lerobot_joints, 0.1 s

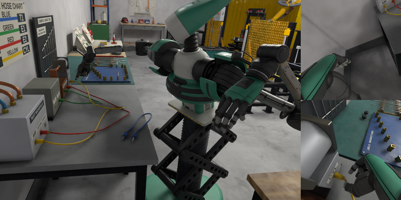R joints 98 104 -92 92 60 -69 120, 418 -701 74, 51 2 -86, -36 -90 -24, 12, tips 15 28 124, 15 66 125, 7 43 74, -10 41 66, -21 39 59. L joints 135 132 -74 143 102 -95 12, 261 402 233, 0 0 -100, -100 0 0, 96, tips 15 12 123, 21 -106 124, 4 -106 125, -13 -107 122, -28 -104 102. Torso joints 178. Base. Camera 775 761 520, -51 -78 -38, -85 53 5
{"right_j1.pos": 98.3, "right_j2.pos": 103.5, "right_j3.pos": -91.7, "right_j4.pos": 92.3, "right_j5.pos": 59.8, "right_j6.pos": -68.5, "right_j7.pos": 120.2, "right_grip.pos": 13, "right_thumb_x.pos": 15.2, "right_thumb_y.pos": 27.5, "right_thumb_z.pos": 124.3, "right_index_x.pos": 15.4, "right_index_y.pos": 66.3, "right_index_z.pos": 125.3, "right_middle_x.pos": 6.5, "right_middle_y.pos": 43.4, "right_middle_z.pos": 74.3, "right_ring_x.pos": -10.2, "right_ring_y.pos": 40.7, "right_ring_z.pos": 66.1, "right_little_x.pos": -21.2, "right_little_y.pos": 39.2, "right_little_z.pos": 59.2, "left_j1.pos": 134.7, "left_j2.pos": 131.7, "left_j3.pos": -73.7, "left_j4.pos": 143.0, "left_j5.pos": 102.2, "left_j6.pos": -95.5, "left_j7.pos": 12.4, "left_grip.pos": 100, "left_thumb_x.pos": 15.0, "left_thumb_y.pos": 12.0, "left_thumb_z.pos": 123.1, "left_index_x.pos": 21.1, "left_index_y.pos": -105.7, "left_index_z.pos": 124.2, "left_middle_x.pos": 4.0, "left_middle_y.pos": -106.2, "left_middle_z.pos": 125.3, "left_ring_x.pos": -12.6, "left_ring_y.pos": -106.9, "left_ring_z.pos": 121.5, "left_little_x.pos": -28.1, "left_little_y.pos": -104.4, "left_little_z.pos": 102.2, "t1.pos": 177.7, "forward.pos": 0.0, "left.pos": 0.0, "turn_left.pos": 0.0}

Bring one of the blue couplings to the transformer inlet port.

{"right_j1.pos": 98.6, "right_j2.pos": 106.1, "right_j3.pos": -89.7, "right_j4.pos": 95.7, "right_j5.pos": 59.7, "right_j6.pos": -70.5, "right_j7.pos": 117.7, "right_grip.pos": 16, "right_thumb_x.pos": 15.2, "right_thumb_y.pos": 25.5, "right_thumb_z.pos": 124.3, "right_index_x.pos": 15.4, "right_index_y.pos": 68.3, "right_index_z.pos": 125.3, "right_middle_x.pos": 6.5, "right_middle_y.pos": 43.1, "right_middle_z.pos": 73.9, "right_ring_x.pos": -10.2, "right_ring_y.pos": 40.7, "right_ring_z.pos": 66.2, "right_little_x.pos": -21.5, "right_little_y.pos": 39.6, "right_little_z.pos": 58.5, "left_j1.pos": 134.7, "left_j2.pos": 131.7, "left_j3.pos": -73.7, "left_j4.pos": 143.0, "left_j5.pos": 102.2, "left_j6.pos": -95.5, "left_j7.pos": 12.4, "left_grip.pos": 100, "left_thumb_x.pos": 15.0, "left_thumb_y.pos": 12.0, "left_thumb_z.pos": 123.1, "left_index_x.pos": 21.1, "left_index_y.pos": -105.6, "left_index_z.pos": 124.2, "left_middle_x.pos": 4.0, "left_middle_y.pos": -106.2, "left_middle_z.pos": 125.3, "left_ring_x.pos": -12.6, "left_ring_y.pos": -106.9, "left_ring_z.pos": 121.5, "left_little_x.pos": -28.1, "left_little_y.pos": -104.4, "left_little_z.pos": 102.2, "t1.pos": 177.7, "forward.pos": 0.1, "left.pos": 0.0, "turn_left.pos": 0.0}
